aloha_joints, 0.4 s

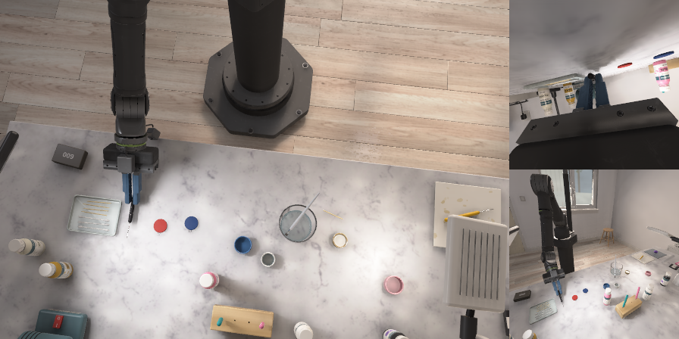R joints -22 58 96 141 35 19, 601 314 25, 58 61 -55, -72 69 0, 8. Camera 471 629 1007, -13 -19 -97, -79 61 -2
[-0.376, 1.006, 1.684, 2.469, 0.604, 0.334, 0.07]

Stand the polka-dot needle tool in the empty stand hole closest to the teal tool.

[-0.376, 0.929, 1.705, 2.414, 0.562, 0.399, 0.00]
